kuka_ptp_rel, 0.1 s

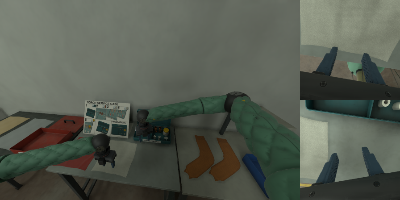R joints 88 28 -105 113 -98 76 -105, 643 16 114, -1 -1 -100, 19 -98 1, 48. L joints 52 61 -76 134 63 -88 59, 508 238 63, 0 0 -100, -21 -98 0, 50. Torso joints 752. Camera 153 0 717, 87 -4 -49, -5 -100 0

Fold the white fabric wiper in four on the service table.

R: PTP_REL {A1 -0.55, A2 -1.65, A3 0.29, A4 -1.64, A5 0.02, A6 0.05, A7 2.00}
R: GRIP(53.4)
L: PTP_REL {A1 -0.62, A2 -0.03, A3 -0.30, A4 -0.42, A5 -0.80, A6 0.57, A7 -0.21}
